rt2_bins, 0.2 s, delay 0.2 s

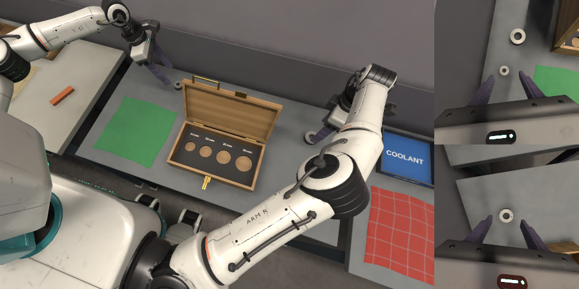R 557 -520 89, 0 0 -100, -96 29 0, 80. L 613 77 98, 10 -31 -95, -95 -31 0, 70. Base. Camera 163 -284 725, 34 13 -93, 32 -95 -1

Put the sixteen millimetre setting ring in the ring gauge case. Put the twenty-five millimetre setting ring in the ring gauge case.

0 129 128 115 126 129 128 112 132 123 114 134 130 143 139 128 128 128
